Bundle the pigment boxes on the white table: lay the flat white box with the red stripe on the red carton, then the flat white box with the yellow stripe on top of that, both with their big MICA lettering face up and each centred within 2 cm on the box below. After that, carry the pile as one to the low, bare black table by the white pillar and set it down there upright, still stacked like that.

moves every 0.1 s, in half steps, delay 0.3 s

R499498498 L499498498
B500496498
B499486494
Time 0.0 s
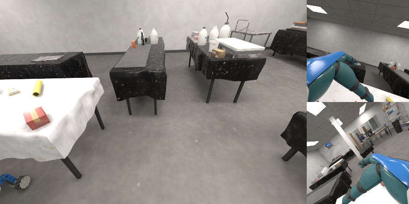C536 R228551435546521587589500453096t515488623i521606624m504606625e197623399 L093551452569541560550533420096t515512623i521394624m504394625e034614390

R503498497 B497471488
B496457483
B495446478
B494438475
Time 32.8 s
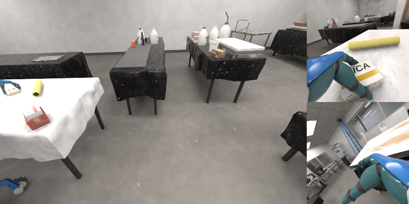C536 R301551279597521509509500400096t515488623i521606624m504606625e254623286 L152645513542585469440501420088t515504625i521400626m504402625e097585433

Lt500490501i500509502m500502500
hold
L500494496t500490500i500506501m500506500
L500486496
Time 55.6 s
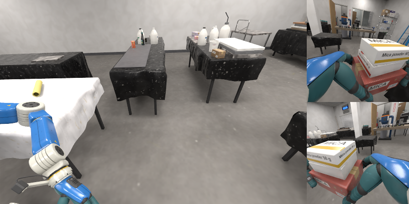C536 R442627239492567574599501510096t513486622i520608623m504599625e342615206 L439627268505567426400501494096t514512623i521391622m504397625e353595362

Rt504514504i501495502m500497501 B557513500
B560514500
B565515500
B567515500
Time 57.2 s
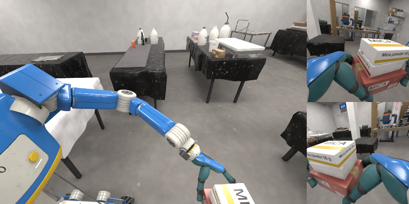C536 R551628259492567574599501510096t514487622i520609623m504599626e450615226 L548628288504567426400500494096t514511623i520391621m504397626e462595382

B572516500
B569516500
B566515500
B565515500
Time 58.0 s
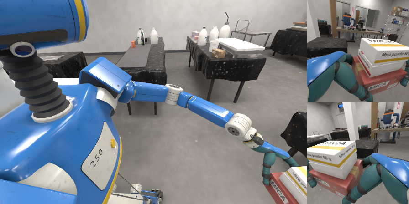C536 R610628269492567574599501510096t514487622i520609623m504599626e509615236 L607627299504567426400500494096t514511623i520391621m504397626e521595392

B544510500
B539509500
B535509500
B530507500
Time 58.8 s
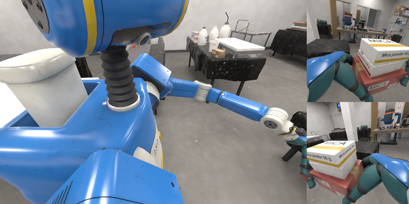C536 R647628276492567574599501510096t514487622i520609623m504599626e547615243 L645628306504567426400500495096t513514622i520390621m504396626e558595399

hold
B503500500
Lt505488503m500506500 B507502500
Rt502513503 B512503500
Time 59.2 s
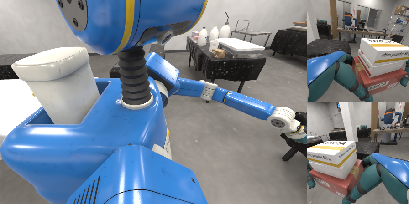C536 R654628277492567574599501510096t514487622i520609623m504599626e553615245 L652628307504567426400500495096t513514622i520390621m504396626e565595401

B517504500
B523505500
B529507500
B533508500
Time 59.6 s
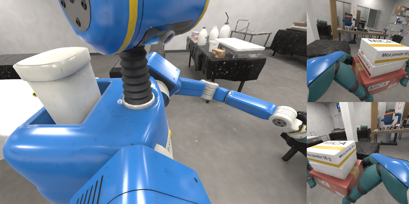C536 R656627277492567574599501510096t514487622i520609623m504599626e556615245 L654627307505567426400501494096t514512623i520390622m504397626e568595401

B538509500
B543509500
B547510500
Lt502491503m500506501 B551511500
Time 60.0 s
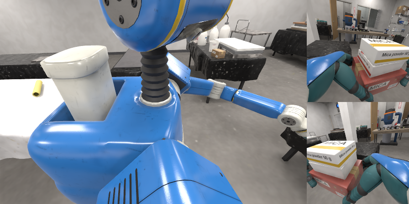C536 R668628279492567574599501510096t514487622i520609623m504599626e567615247 L665627309505567426400500494096t515511623i520390622m504397626e579595403

B555513500
B560514500
B563514500
B566515500
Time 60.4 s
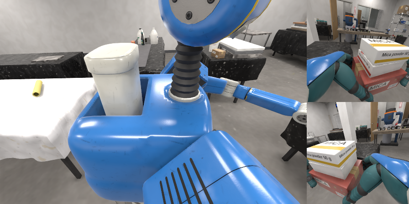C536 R687628283492567574599501510096t514487622i520609623m504599626e586615250 L684627312505567426400500494096t515512623i520390622m504397626e598595406

B568516500
B571516500
B573516500
B575517499
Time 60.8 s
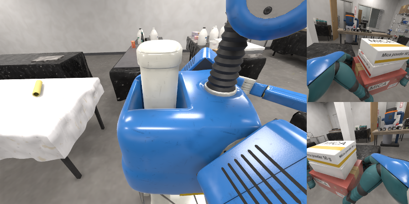C536 R712628287492567574600501510096t513487622i520609623m504599626e612615255 L710627317504567426400500494096t514514622i520390622m504397626e623595411

B577518499
L499496498 B577518500
B576517500
B578517500
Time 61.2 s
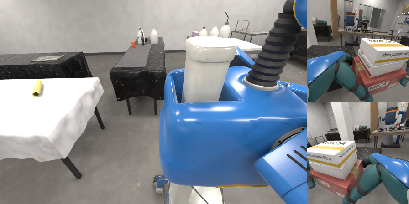C536 R742627292492567574600501510096t513487622i520609623m504599626e642615260 L740627322504567426400500494096t514514622i520390622m504397626e653595416

Lt504487503m500506500 B578517500
B578518500
B575517500
B575517500
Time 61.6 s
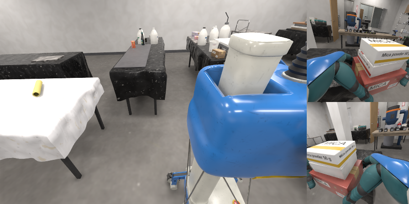C536 R774627298492567574600501510096t513487622i520609623m504599626e673616265 L771627327504567426400500494096t514514622i520390622m504397626e685595421

B572517500
B572517500
B569515499
B567515499
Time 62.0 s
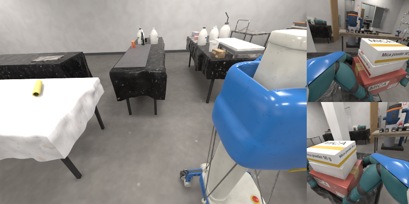C536 R806628303492567574600501510096t513487622i520609623m504599626e705616271 L803628333504567426400500494096t514510623i520390622m504397626e717595427

B563514500
B560514500
B555512500
B552512500
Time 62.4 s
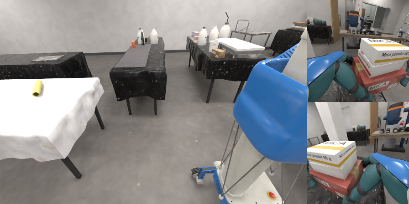C536 R834628308492567574600501510096t513487622i520609623m504599626e734616276 L832628338504567426400500494096t514510623i520390622m504397626e746595431

B548511500
B544510500
B539509500
Lt502492503i501506502 B534508500
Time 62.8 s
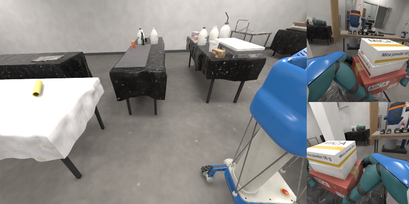C536 R858628312492567574600501510096t513487622i520609623m504599626e757616280 L856628342504567426400500494096t514510623i520390622m504397626e769595436

B529507500
B523505500
Lt504487503i501503501 B519504500
B513503500
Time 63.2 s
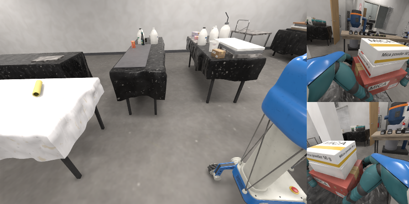C536 R875628315492567574600501510096t513487622i520609623m504599626e774616283 L873628345504567426400500494096t514512623i520391622m504397626e786595439

B508502500
Li500505502m499507501
hold
hold
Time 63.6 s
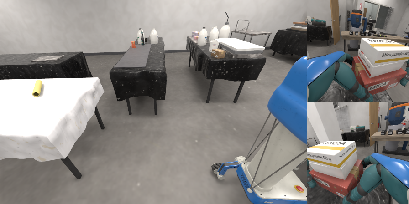C536 R883628316492567574600501510096t513487622i520609623m504599626e782616284 L881628346504567426400500495096t514511623i521391622m504397625e794595440

hold
hold
hold
hold
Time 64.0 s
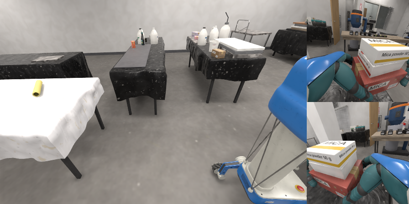C536 R883627317492567574600501510096t514487622i520609623m504599626e783616284 L881627346504567426400500494096t514510623i521391622m504397626e795595440

R490500502500500500500 L489500500500500500500
R483508500 L483508500t502492503
R470520501e475526491 L470520501
R458528504e461538483 L458530504
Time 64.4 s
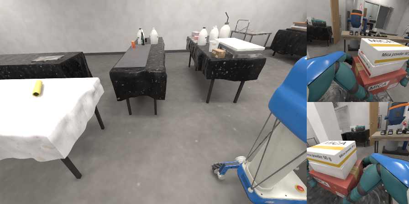C536 R883628317492567574600501510096t514487622i520609623m504599626e783616284 L881628346504567426400500494096t514510623i520391622m504397626e795595440

R441542504e447552485 L443542503t502488503i501504501m500505500
R431550506 L435552504
R425556506 L429558505
R425558506e427550484 L427560505
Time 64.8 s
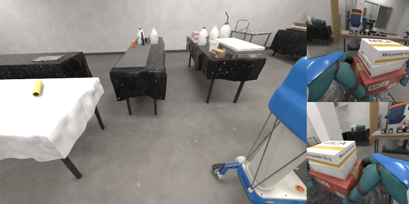C536 R877633317492567574600501510096t513487622i521609623m504599626e778621282 L875633347504567426400500495096t514514622i520391622m504397626e792599443

R425558506e425544480 L424560504m500507501
R424560504 L423560502
R424558504 L426560504
R422560505 L424562504
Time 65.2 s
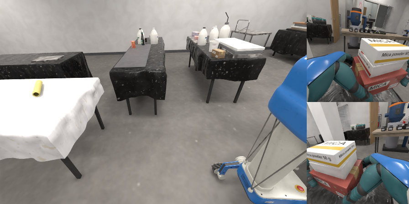C536 R863645318492567574600501509096t514487622i521609623m504599626e764632281 L861645347504567426400500495096t514511623i521392622m504397626e783609447

R425558506 L426560504
R427558505e425520485 L426560504
R431556504e430514481 L432558503
R437554504 L441556502
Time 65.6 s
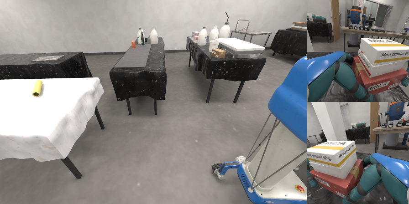C536 R848658318492567574600501509096t514487623i521609623m504599626e748641280 L846658348504567426400500495096t514511623i521392622m504397626e771620450

R452550504 L454552503
R467546504 L468548502e469522493
R484542502 L485542500e483514490
R492538501 L494540500e490512487
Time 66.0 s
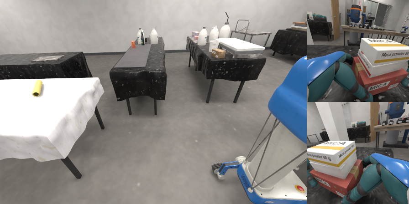C536 R835670319493567574600501509096t514488623i520609623m504599626e733644278 L833670349504567425400500495096t514511623i521392622m504397626e758628450

R498528501 L500530500
R498520501 L500522500
R499512503 L500514500t503490503i499503502
R499510503 L498510501
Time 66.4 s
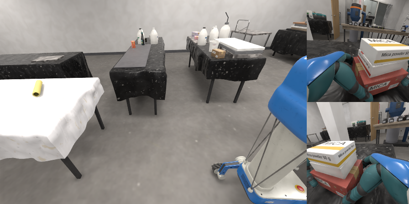C536 R832679319492567574600501509096t514488623i521609623m504599626e729645279 L830679349504566425400500495096t514511623i521392622m504397626e753632449

L500504500
R499500503 Lt503489503m499505500
Rt500512503i502494502
R499500503
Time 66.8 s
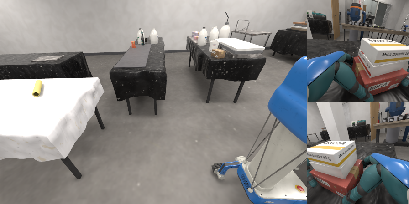C536 R832682319493567574600501509096t515488623i521609623m504599626e729646280 L830682349504566425400501495096t515512623i521390622m504397626e753633447

hold
Rt500506502i501497501m500499500 Lt500495502i500502501m500503500
Rt500501500i499500500m500501500 Lt499500500i500499500m501500500
Rt500499500i500503499m500503500 Lt500502499i500498498m500498500
Rt500498499i500505497m500505500 L499502498t500502499i500497497m500496499
Rt501494497i501509493m500512496 Lt501506497i500490493m499490495
Rt502487492i501513489m500514493 Lt501512492i500490493m500488493
Rt499491495i501510491m500512494 Lt498509494i500496498
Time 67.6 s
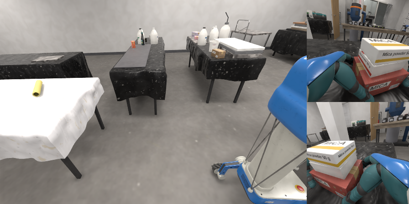C536 R832682319493567574600501509096t514485622i520610622m504600626e729646280 L830682349504567425400501495096t515516622i520389621m505396626e753633447

Rt500497497i500501499 Lt499503497i501502502
Rt500502500i500495504 Lt500498501m500498499
Rt500502501
hold
